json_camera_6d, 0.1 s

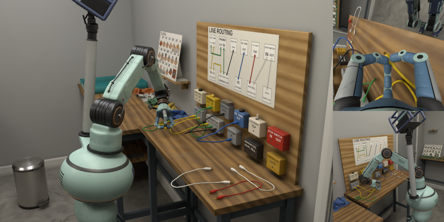R -5 93 1930, 9 82 -56, -4 57 82, 7, tips 0 -8 130, 13 5 132, -12 5 132. Base. Camera 714, -2 -96 -29
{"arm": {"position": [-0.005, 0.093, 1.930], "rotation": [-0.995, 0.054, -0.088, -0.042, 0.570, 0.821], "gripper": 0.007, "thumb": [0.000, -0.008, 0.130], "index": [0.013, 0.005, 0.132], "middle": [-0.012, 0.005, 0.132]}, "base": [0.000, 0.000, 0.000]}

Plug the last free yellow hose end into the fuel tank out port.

{"arm": {"position": [0.019, 0.071, 1.934], "rotation": [-0.961, 0.106, -0.257, -0.147, 0.589, 0.794], "gripper": 0.000, "thumb": [0.000, -0.008, 0.131], "index": [-0.002, 0.001, 0.122], "middle": [0.003, 0.003, 0.121]}, "base": [0.000, 0.000, 0.000]}
